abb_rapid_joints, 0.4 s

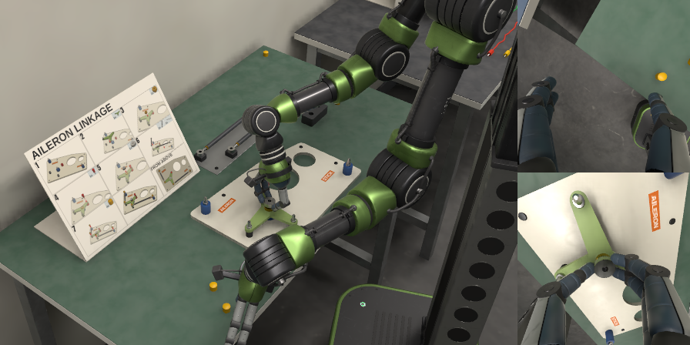R joints -42 25 57 32 -89 76, 436 155 64, 9 -8 -99, 79 -60 12, 20, tips 0 -20 145, 12 18 146, -12 18 146. L joints 53 10 85 30 -105 44, 413 564 108, 23 24 -94, 16 -97 -20, 126, tips 0 75 145, 12 -74 147, -12 -74 147. Torso joints 845. Base. Camera 196 1389 1270, 16 -73 -66, -97 -24 2
T_ROB_R: MoveAbsJ [-41.8,24.6,56.9,32.4,-89.4,76.3], vmax, fine, tool0;
T_ROB_R: g_MoveTo 20.4;
T_ROB_R: Set_thumb [0.0,-19.6,144.7];
T_ROB_R: Set_index [11.5,17.9,145.5];
T_ROB_R: Set_middle [-11.5,18.0,145.8];
T_ROB_L: MoveAbsJ [53.1,9.9,84.8,30.3,-104.5,44.5], vmax, fine, tool0;
T_ROB_L: g_MoveTo 126.1;
T_ROB_L: Set_thumb [0.0,75.2,145.4];
T_ROB_L: Set_index [11.5,-74.1,146.5];
T_ROB_L: Set_middle [-11.5,-74.1,146.5];
Set_torso [845.0];
Set_base [0.0,0.0,0.0];

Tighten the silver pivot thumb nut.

T_ROB_R: MoveAbsJ [-43.3,16.2,69.5,23.0,-59.8,135.5], vmax, fine, tool0;
T_ROB_R: g_MoveTo 5.5;
T_ROB_R: Set_thumb [0.0,-2.8,138.2];
T_ROB_R: Set_index [11.5,7.1,141.6];
T_ROB_R: Set_middle [-11.5,7.4,142.0];
T_ROB_L: MoveAbsJ [53.0,9.8,85.0,30.3,-104.5,44.5], vmax, fine, tool0;
Set_base [0.0,0.1,0.0];
